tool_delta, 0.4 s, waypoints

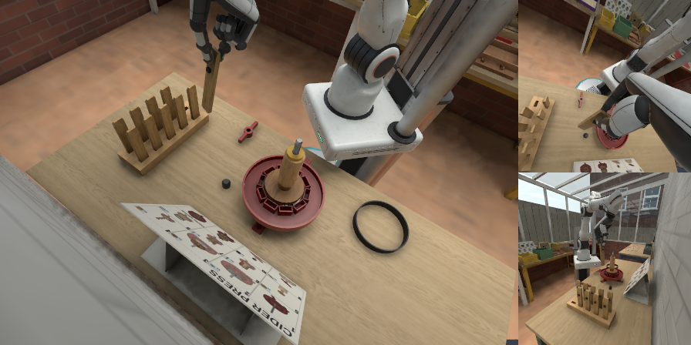R -65 370 540, -17 98 -7, 81 18 55, 0, tips 21 52 176, 23 80 177, 10 64 89, -15 61 79, -31 59 72. Base. Camera 783, 7 84 54, 100 -8 0

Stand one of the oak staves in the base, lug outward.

R387509499497490450500t502513496i502489496m500499500r500500500l501500500 B500500500
